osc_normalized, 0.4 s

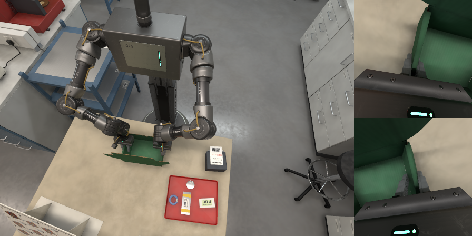R 481 -104 911, 34 1 -94, 3 -100 0, 25. L 452 132 897, 24 2 -97, 4 -100 -1, 9. Base. Camera 755 279 2036, -44 -8 -89, -19 98 0

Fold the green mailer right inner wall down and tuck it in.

[-0.001, 0.002, -0.097, -0.005, -0.005, 0.001, 0.52, 0.000, 0.000, 0.000, 0.000, 0.000, 0.000, 1.00, 0.000, 0.000, 0.000]
